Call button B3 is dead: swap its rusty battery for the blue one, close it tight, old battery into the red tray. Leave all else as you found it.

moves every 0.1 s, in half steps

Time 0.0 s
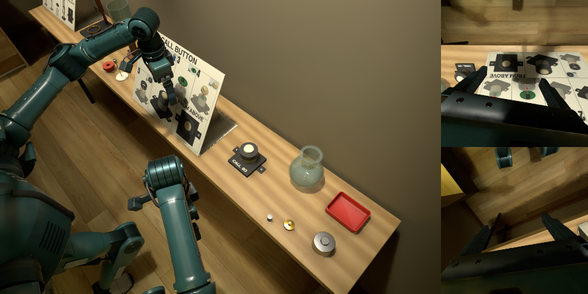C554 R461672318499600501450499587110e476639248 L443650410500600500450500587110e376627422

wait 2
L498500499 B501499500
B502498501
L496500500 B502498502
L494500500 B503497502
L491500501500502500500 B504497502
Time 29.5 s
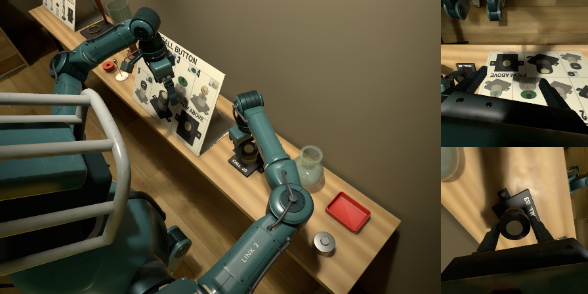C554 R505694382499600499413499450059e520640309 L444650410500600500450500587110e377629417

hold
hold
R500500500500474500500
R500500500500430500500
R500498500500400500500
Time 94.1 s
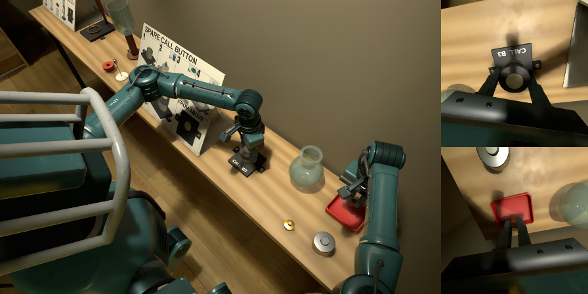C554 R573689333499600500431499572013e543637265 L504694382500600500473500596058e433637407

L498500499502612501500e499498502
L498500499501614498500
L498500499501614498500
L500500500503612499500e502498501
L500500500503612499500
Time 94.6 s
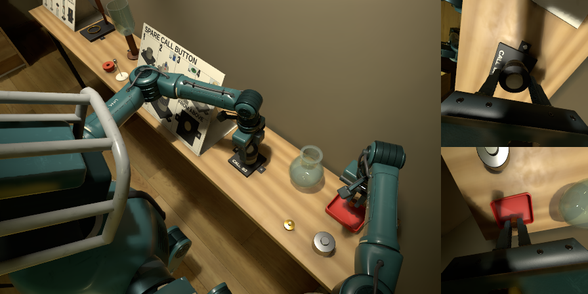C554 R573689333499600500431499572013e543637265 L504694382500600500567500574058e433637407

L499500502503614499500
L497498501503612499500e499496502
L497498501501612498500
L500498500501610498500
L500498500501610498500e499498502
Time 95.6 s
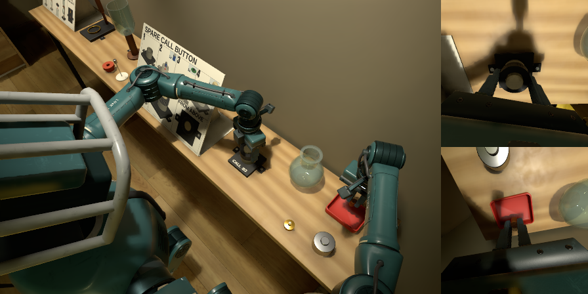C554 R573689333499600500431499572013e543637265 L504694382500600500538500407058e433637407

L500498500499606497500e495498504
L500498500499580497500
L500498500498550499514
L500498500498524499509
hold
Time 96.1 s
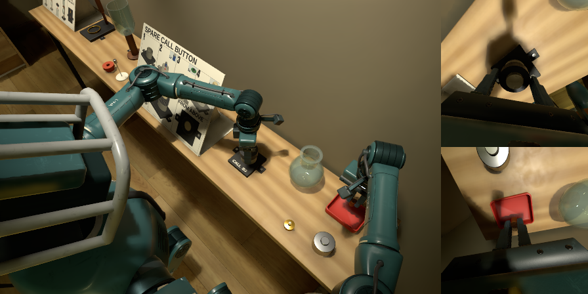C554 R573689333499600500431499572013e543637265 L504694382501600500486500401067e433637407

hold
L500502500500492500500
L500502500500454500500
L500500500500412500500e499496502
L500500500500392500500
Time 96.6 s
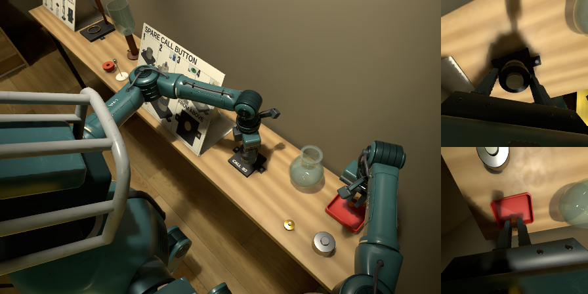C554 R573689333499600500431499572013e543637265 L504694382501600500528500404067e433637407

L500500500500386500500
L500502500500386500500
L500500500500386500500e503498499
L500500500500386500500
L500500500500386500500
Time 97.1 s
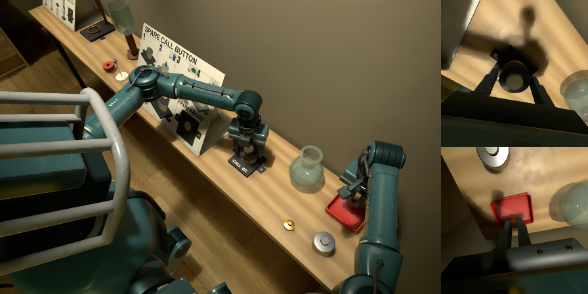C554 R573689333499600500431499572013e543637265 L504694382501600501597499475067e433638407

L500500500500386500500e503498499
L500500500500388500500
L500498500500386500500
L500500500498386499500e502498501
L500500500498386499500
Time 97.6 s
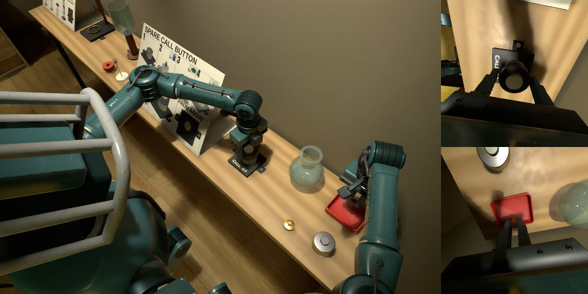C554 R573689333499600500431499572013e543637265 L504694382501600501572499569067e433638407

L500500500500386500500
L500500500499386502500e500500500
L501500498500388500500
L501500498500388500500e500498500
L500502500500386500500
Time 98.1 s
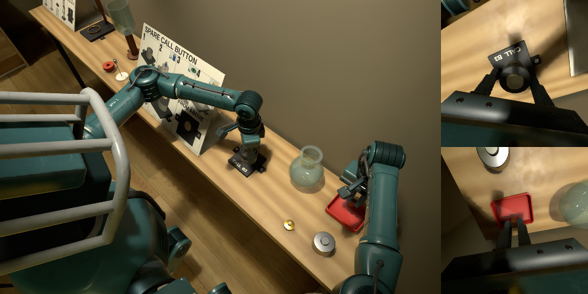C554 R573689333499600500431499572013e543637265 L504694382500600501478499598067e433637407

L500500500500386500500e502498501
L500500500498386499500
L500498500498388499500e499496502
L498500499500386500500
L500500500500386500500
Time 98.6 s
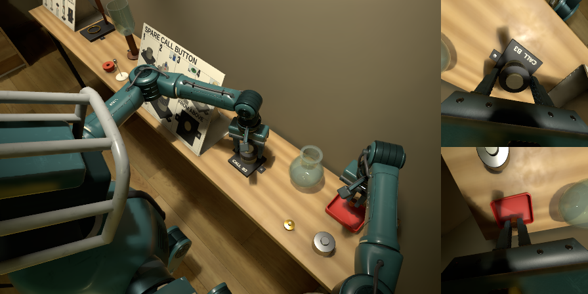C554 R573689333499600500431499572013e543637265 L504694382500600500405500531067e433637407

L500502500500386500500e499500502
L500500500500386500500
L500498500500386500500
L500500500498386499500e499498502
L500500500500394500500
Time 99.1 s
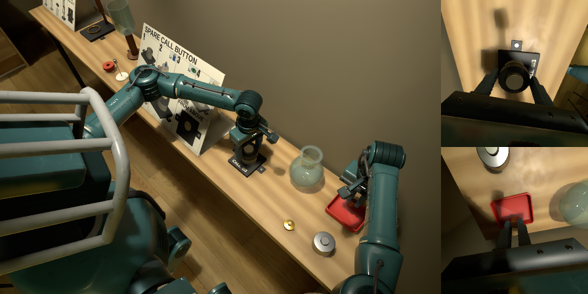C554 R573689333499600500431499572013e543637265 L504694382500600499424500435067e433637407

L500500500500432500500
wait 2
L500500500500500500500
hold
L500500500500500500481
hold
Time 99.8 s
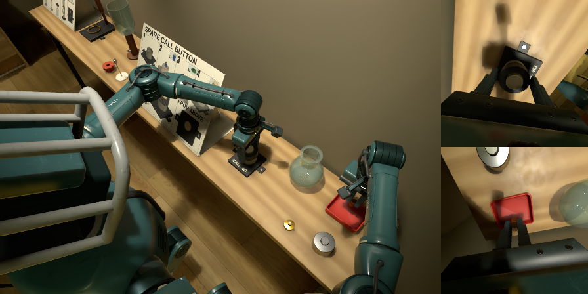C554 R573689333499600500431499572013e543637265 L504694382500600499439500421064e433637407

hold
hold
L501500498500508500500
L501500498500542500500
L501500498500582500500
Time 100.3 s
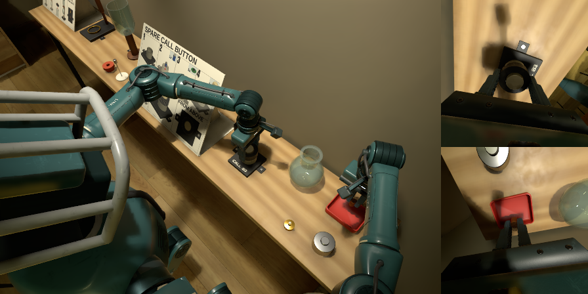C554 R573689333499600500431499572013e543637265 L504694382500600500430500429058e433637407

L499500497500602500500e499498502
L499500497500608500500
L498500499500608500500
L498500499500606500500e502498501
L498500499500608500500
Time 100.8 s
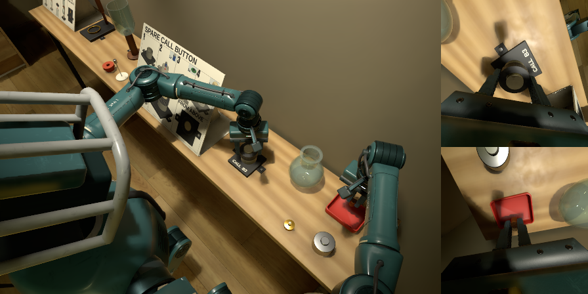C554 R573689333499600500431499572013e543637265 L504694382500600500401500515058e433637407

L498500499500608500500
L498500499500608500500
L498500499500608500500e499496502
L498500499500608500500
L500500500500604500500
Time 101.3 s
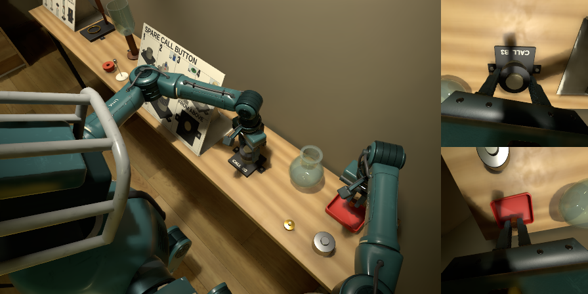C554 R573689333499600500431499572013e543637265 L504695382499600500456500590058e433637407

L500500500501590498500
L500500500501576498500
L498498499500558500500e499494502
L498498499500544500500
L500498500500532500500
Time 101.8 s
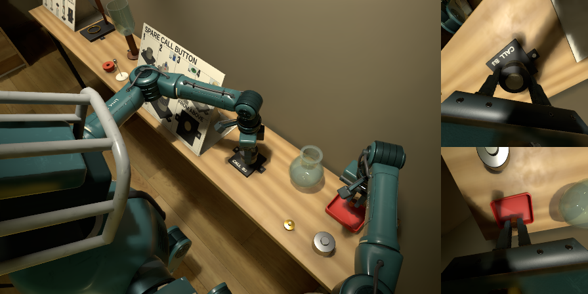C554 R573689333499600500431499572013e543637265 L504695382500600500517500599058e433637407

L500498500500524500500
L500498500500516500500
hold
hold
R496518495 L500498500500504500515
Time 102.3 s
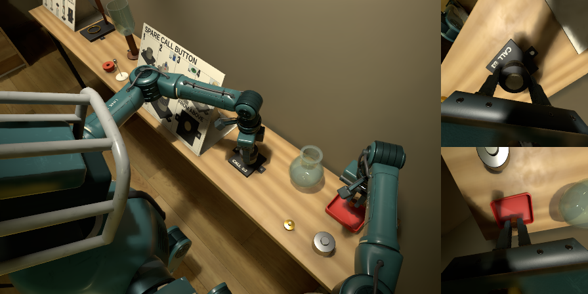C554 R573689333499600500431499572013e543637265 L504695382500600500527500596058e433637407

R491536492 L500498500500504500514
R494546491
R497544498
R498536499
R500522500 L500498500
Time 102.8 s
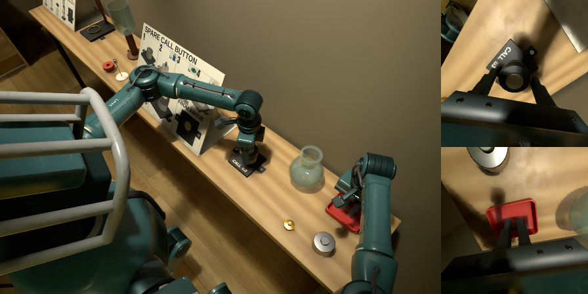C554 R572699332499600500431499572013e543641263 L504694382500600500528500596072e433637407

R500510500 L500478500
L498454496
R500500500 L479434488
L458428477
L435436465e457464521
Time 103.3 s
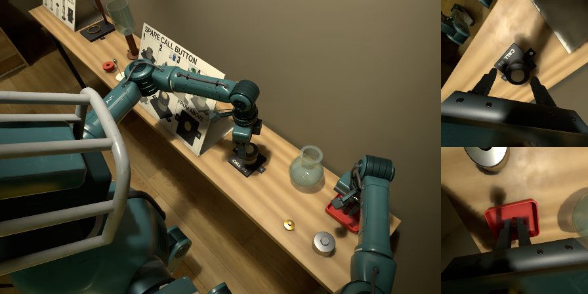C554 R572701332499600500431499572013e543642263 L500682379500600500528500596072e431632408

L421450457e455466520
L415460455
L416462457
L435470465
L458480477
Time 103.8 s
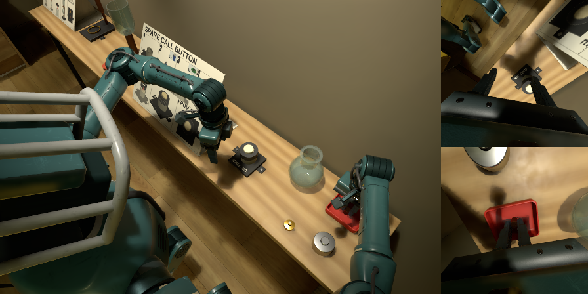C554 R572701332499600500431499572013e543642263 L480671369501600501528499596072e420626413

L479492488
hold
hold
hold
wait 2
R501500503
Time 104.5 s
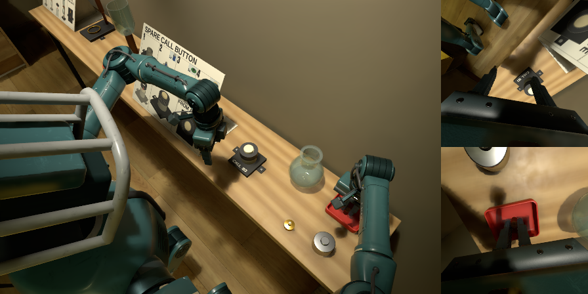C554 R572701332499600500431499572013e543642263 L478670367500600500528500596072e419625413

hold
hold
hold
R500500500500500500515
R500500500500500500512
hold
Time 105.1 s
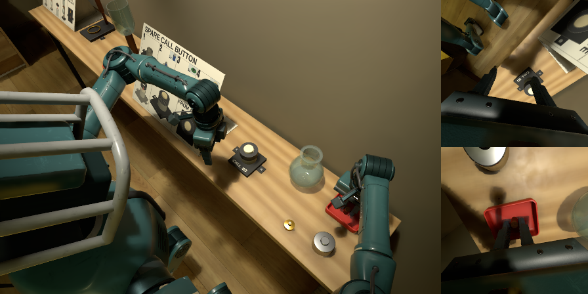C554 R572701332499600500431499572024e543642264 L478670367500600500528500596072e419625413

hold
R498486499
R498460499
R496430495
R490408489
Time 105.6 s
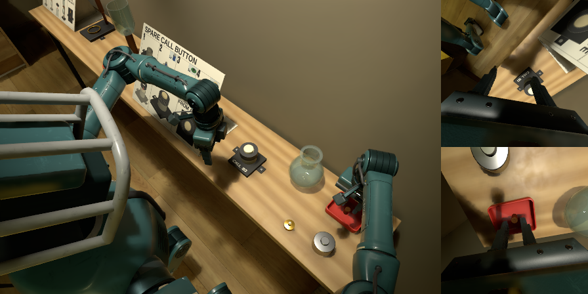C554 R571693332499600500431499572025e543639263 L478670367500600500528500596072e419625413

R472408473
R447430449
R431452433
R427462428
R435472437
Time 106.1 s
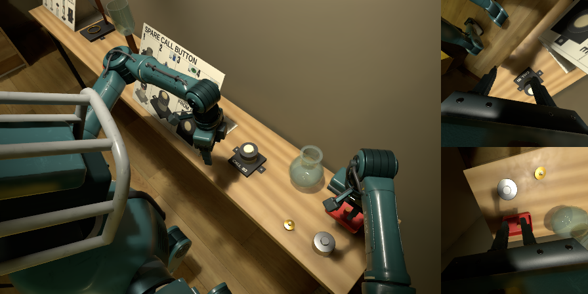C554 R558676319500600501431499572025e543632246 L478670367500600500528500596072e419625413

R454482453
R473492472
R488498488
hold
hold
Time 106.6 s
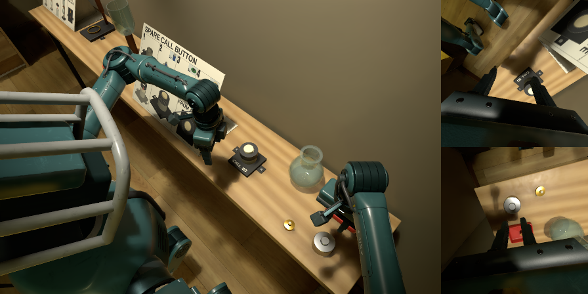C554 R551673312499600501431499572025e542632239 L478670367500600500528500596072e419625413

hold
hold
hold
hold
hold
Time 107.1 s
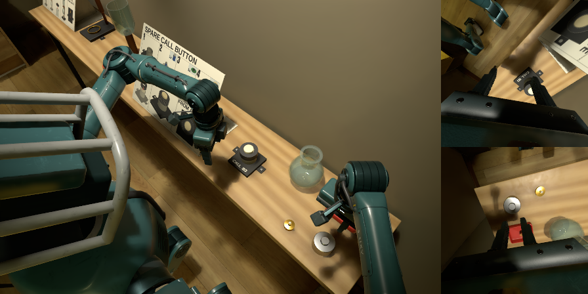C554 R551673312499600500431499572025e542632239 L478670367500600500528500596072e419625413

hold
hold
hold
hold
hold
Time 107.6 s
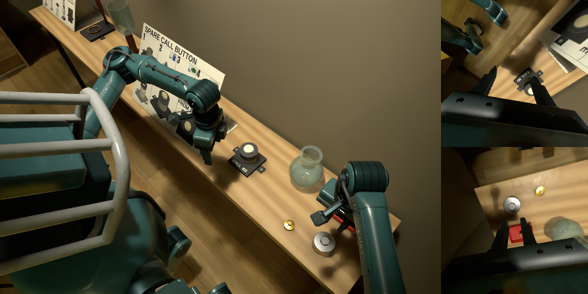C554 R551673312499600500431499572025e542632239 L478670367500600500528500596072e419625413

done
